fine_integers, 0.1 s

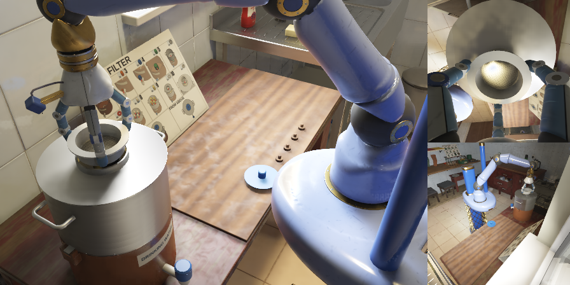R 414 386 348, -4 0 -100, 87 -50 -3, 99, tips 0 -60 147, 49 27 147, -50 27 147. Base. Camera -148 672 805, 54 -57 -62, -73 -68 -1
41351,38635,34782,-27021,-15663,498,9949,0,-6037,14708,4932,2714,14670,-4975,2690,14685,0,0,0

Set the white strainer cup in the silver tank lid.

41285,38587,34353,-27024,-15661,496,8459,0,-5269,14754,4260,2245,14689,-4267,2122,14689,-3,5,0
